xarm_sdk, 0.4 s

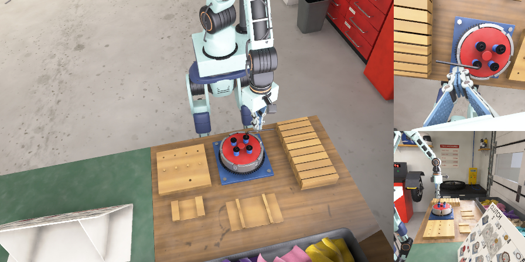R 425 57 136, 0 -1 -100, 40 -92 1, 0. Base. Camera 1024 -134 903, -63 -2 -77, 13 98 -13
arm.set_servo_cartesian([424.5, 57.0, 136.5, 179.6, 0.2, 23.3])
arm.set_gripper_position(0)
base.move(0.0, 0.0, 0.0)

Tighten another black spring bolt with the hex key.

arm.set_servo_cartesian([483.0, 3.4, 136.5, 180.0, -0.2, 31.0])
base.move(0.0, -0.1, 0.0)
